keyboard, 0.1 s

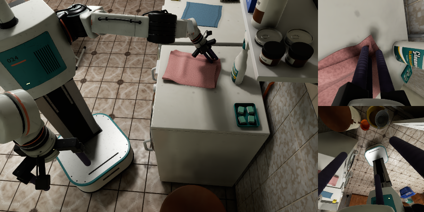R -292 577 226, -1 100 0, -44 0 -90, 116. L 261 911 964, 61 78 -14, 71 -61 -35, 23. Camera 1789, -4 81 58, 100 5 0

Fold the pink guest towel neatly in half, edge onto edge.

L> a1 f1 s1 i1 x2
